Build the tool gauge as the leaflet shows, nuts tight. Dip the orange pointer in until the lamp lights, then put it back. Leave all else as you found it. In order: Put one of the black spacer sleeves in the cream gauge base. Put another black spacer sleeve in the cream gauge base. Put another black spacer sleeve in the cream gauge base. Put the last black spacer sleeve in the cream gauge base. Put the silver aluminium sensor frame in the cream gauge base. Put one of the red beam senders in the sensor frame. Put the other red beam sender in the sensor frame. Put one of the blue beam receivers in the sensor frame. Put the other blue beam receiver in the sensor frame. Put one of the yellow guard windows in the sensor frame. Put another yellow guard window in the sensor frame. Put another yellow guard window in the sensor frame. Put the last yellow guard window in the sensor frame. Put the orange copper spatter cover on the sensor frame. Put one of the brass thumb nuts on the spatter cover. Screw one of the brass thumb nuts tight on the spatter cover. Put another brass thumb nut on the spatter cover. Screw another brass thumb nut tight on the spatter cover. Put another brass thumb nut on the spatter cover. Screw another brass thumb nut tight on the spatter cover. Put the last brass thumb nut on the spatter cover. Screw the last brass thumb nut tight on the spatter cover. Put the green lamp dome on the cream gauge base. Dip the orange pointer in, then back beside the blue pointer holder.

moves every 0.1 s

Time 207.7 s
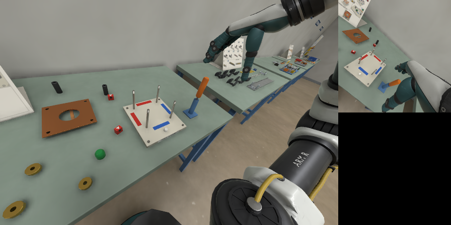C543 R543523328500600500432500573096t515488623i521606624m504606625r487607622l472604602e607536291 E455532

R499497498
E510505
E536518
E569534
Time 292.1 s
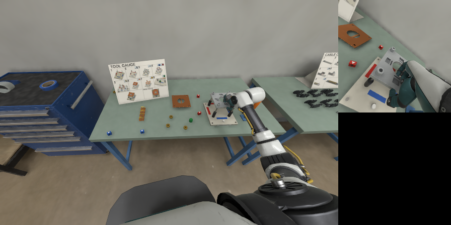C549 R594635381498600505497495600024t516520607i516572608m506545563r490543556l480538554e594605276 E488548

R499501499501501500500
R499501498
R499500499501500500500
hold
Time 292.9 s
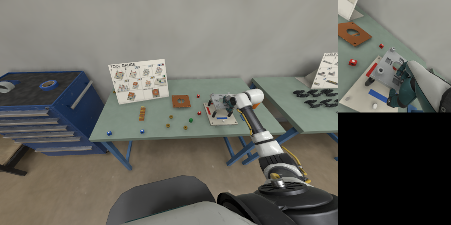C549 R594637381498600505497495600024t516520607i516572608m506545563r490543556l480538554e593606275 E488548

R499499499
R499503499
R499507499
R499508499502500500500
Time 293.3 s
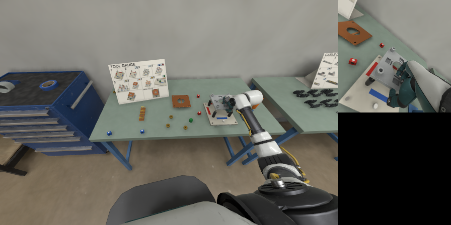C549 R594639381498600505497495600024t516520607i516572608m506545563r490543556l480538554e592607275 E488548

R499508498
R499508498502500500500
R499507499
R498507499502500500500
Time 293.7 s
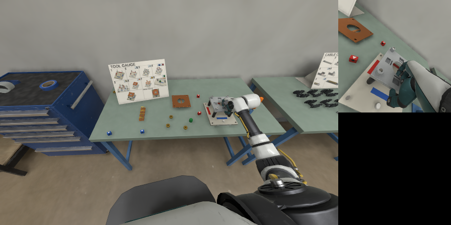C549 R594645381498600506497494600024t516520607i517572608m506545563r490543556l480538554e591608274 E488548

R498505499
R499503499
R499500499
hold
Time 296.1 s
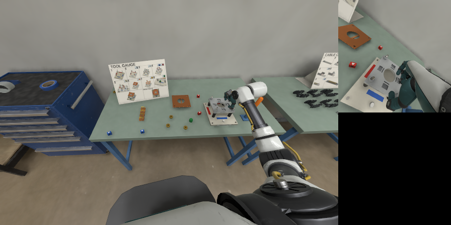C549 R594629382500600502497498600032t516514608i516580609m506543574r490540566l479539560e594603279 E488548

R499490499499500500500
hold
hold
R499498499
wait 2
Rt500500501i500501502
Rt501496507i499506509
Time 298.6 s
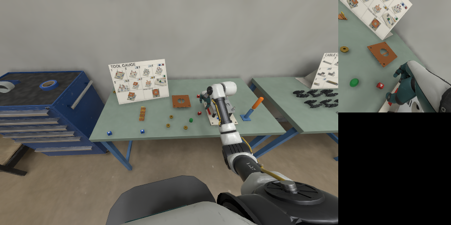C549 R557637388500600499463501593030t515514625i515576626m506543574r490540566l479539560e565615291 E488548

R495527499500499500500t501513498i502483497m500500497r500500498l500500498
R499518499t500502500i500497500m500500499r499500500l500500499
R499507499i499506501m500500501r500500501l500500501
R499502498r500500501l500500501
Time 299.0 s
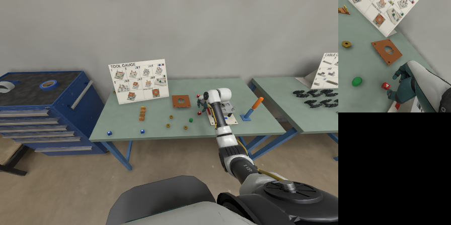C549 R556646388500600499462501593022t515519624i516570625m506543573r490540566l479539559e563617289 E488548

Rt500499500
hold
hold
R499506499t500504500i500496500
R499515498501499500500t501516497i502485497m500500498r500500498l500500498
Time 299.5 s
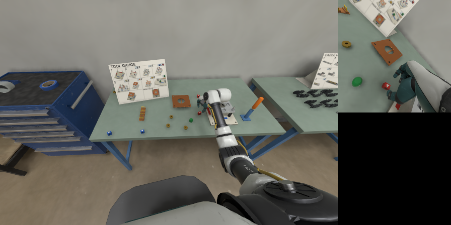C549 R556647388500600499462501593025t515519624i515574625m506543574r490540566l479539560e563617289 E488548

R499520498t500506499i500494499m500500499r500500499l500499500
R499518499t501517496i502484496m500500498r500500498l500500498
R499513499t499494502i499506502m500500501r500500501l500500501
R499509499i499507502
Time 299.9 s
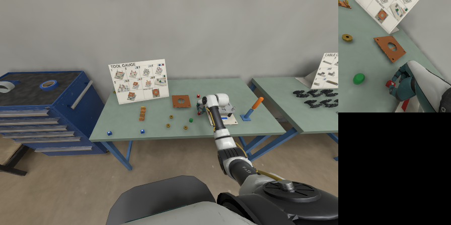C549 R556655387500600500461500592004t516533622i517561623m506543573r490540564l478539558e562618287 E488548

R499504499
hold
hold
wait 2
Rt501507500i500495500
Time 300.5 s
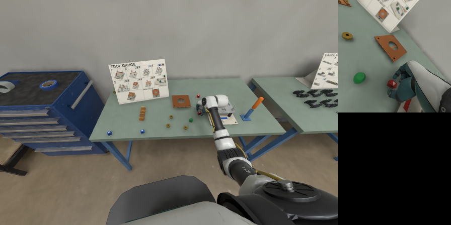C549 R556657388500600500461500592019t515523625i515570626m506543574r490540566l478539560e561618287 E488548

hold
Rt500507500i500494500
Rt500505500i500494500
Rt500504500i500494500
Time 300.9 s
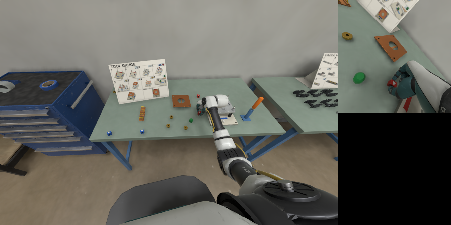C549 R556657387500600500461500592009t515530625i515564626m506543574r490540566l478539560e561618287 E488548

Rt500505500i501494500
Rt500505500i501494500
Rt500505498i501495498
Rt501511496i502489496m500500498r500500498l501500498
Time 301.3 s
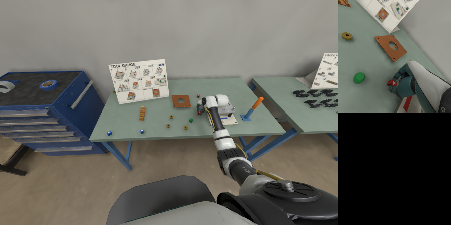C549 R556656388500600500461500592003t515533625i516560626m506543574r490540566l478539560e561618287 E488548

Rt502517494i503483493m500500497r500500497
R499491499t502517494m500500497r500500497l501501497
R499478499t502517494i502482493m500500497r500500497
R506465502500502500500m500500497r500500497l501500498
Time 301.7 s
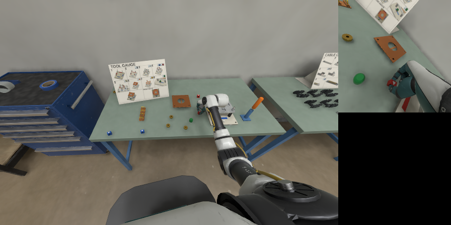C549 R556653387500600500462500592002t515534624i517559626m506544570r490540562l479540556e562618287 E488548

R517458508500505500500m500500497r500500497l500500498
R526455513500508500500m500500497r500500497l500500498
R531455515500509500500
R534459517500510500500m500500497r500501497l500501498
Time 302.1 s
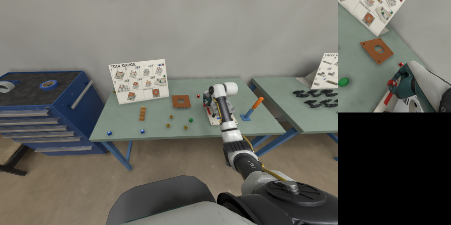C549 R563639391500600500469500595002t515534624i516559625m506544567r490540559l479540554e568611294 E488548

R538466519500510500500
R542479521500512500500m500500497l500501498
R545494523500513500500
R542506521500512500500m500501498r499501499l500501499
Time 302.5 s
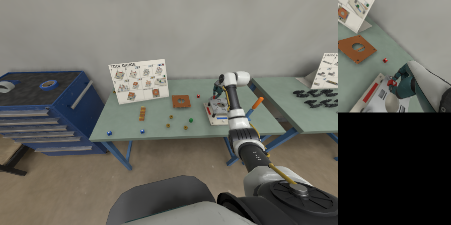C549 R582628401499600499486500599002t515534624i516559625m507544564r491541557l478541552e571601302 E488548

R536512518501510499500
R524513512501507499500
R511513505501504499500r500502499
R502510500
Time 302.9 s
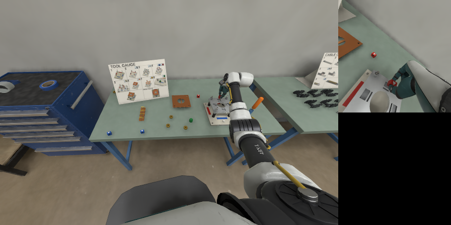C549 R593634406499600500497500600003t515534624i516559625m507545563r490542556l478542551e570594307 E488548

hold
hold
hold
hold
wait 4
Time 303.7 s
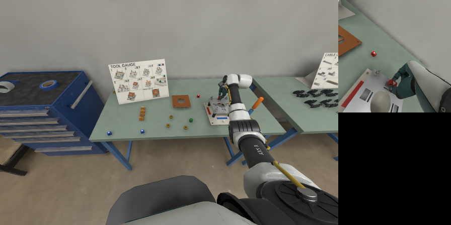C549 R593635407500600500497500600003t515534624i516559625m507545563r490543555l478542551e570595307 E488548

R498501498502500499500
R497504498503500498500
R497505498
R498503499
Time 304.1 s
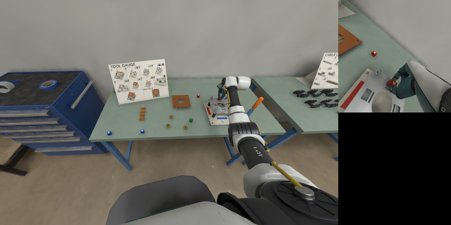C549 R592637407501600503497497600003t515534624i516559625m507545563r490543555l478542551e570597305 E488548

R499504498
R499505498
hold
hold
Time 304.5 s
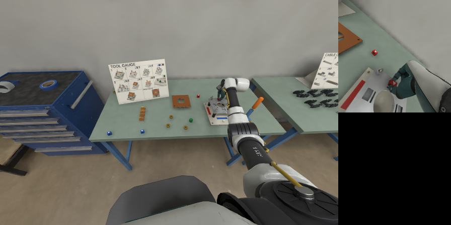C549 R592640407501600503497497600003t515534624i516559625m507545563r490543555l478542551e569598305 E488548

hold
Rt501509497i501491497
R499497498t499500500i500499500
R499496498t500498500i500502500
R500494499t500496500i499504500
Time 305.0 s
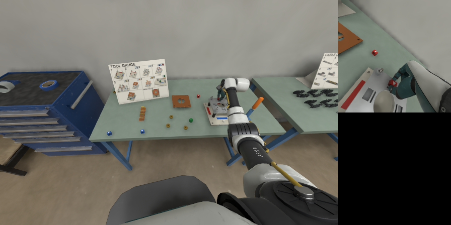C549 R592639406501600503497497600005t515533624i515560626m507545563r490543555l478542551e570598305 E488548

R500487499t500490500i499510500m500500502r500499502l500499501
R499479499t500490500i499511500m500497504r500496504l501498505
R499476498499500501500t500493500i500507500m500499507r500499505l500499503
R499477498498501501500t500498500m500500506r500499503l501498503
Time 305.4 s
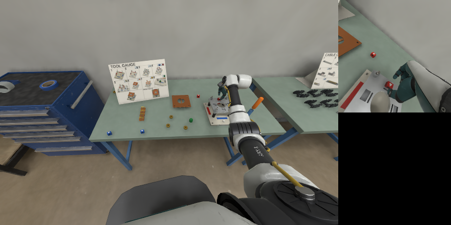C549 R592633407501600502497498600019t515523624i515571626m507543567r490541559l478540555e570596306 E488548

R499482499498501501500m500501506r500501504l501498503
R499487499m500500505
Rm500500502r500501503l500500502
Rm499500502r500500502
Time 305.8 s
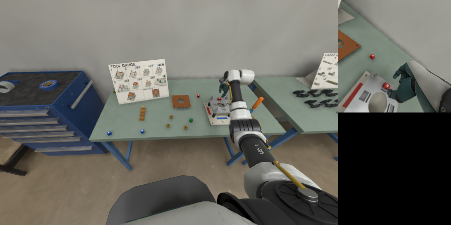C549 R593629407500600500498500600020t515522624i515572626m507543573r490541563l479538557e571594307 E488548

Rl500500501
R499497499m500500501r500499501l500500501
Rr500499501
Rr500499501l500501501 B501497502
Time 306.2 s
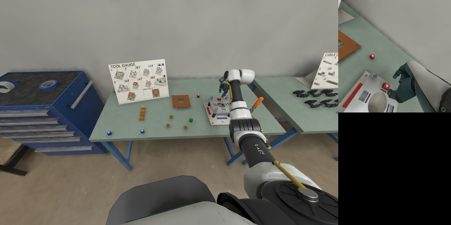C549 R593628407500600500498500600020t515522625i515572626m506543574r490541565l478539559e570594307 E488548

B503488507
R500499499 B506476514
B510465520
B513456525
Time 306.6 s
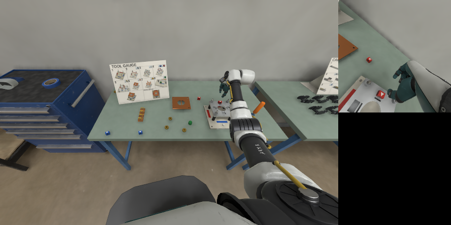C549 R594628407500600501498499600020t515522625i515572626m506543574r490540566l478539560e571593307 E488548

B515450529
B515448531
B515450530
B513455526
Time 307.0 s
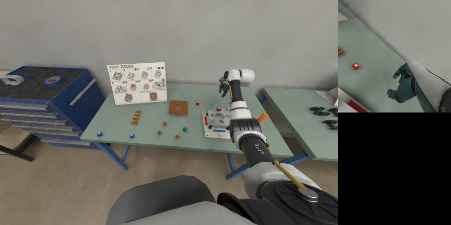C549 R592629407500600500498500600020t515522625i515572626m506543574r490540566l478539560e569594307 E488548

B511462522
B508472517
B504485510
hold
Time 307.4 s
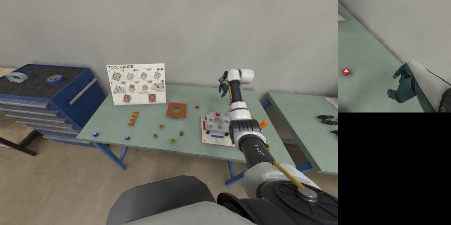C549 R591629406500600500498500600020t515522625i515572626m506543574r490540566l478539560e568594305 E488548

hold
hold
hold
hold
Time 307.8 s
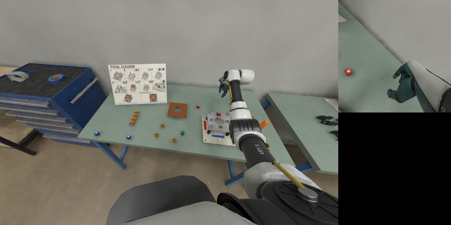C549 R593628407500600500498500600020t515522625i515572626m506543574r490540566l478539560e571594308 E488548

hold
hold
hold
hold
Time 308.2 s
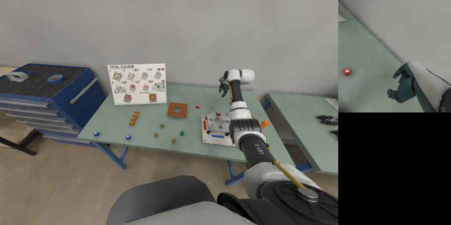C549 R592628407500600500498500600020t515522625i515572626m506543574r490540566l478539560e570594307 E488548

hold
hold
R487503498500504500500t500496500i500504500
R472508497500509500500
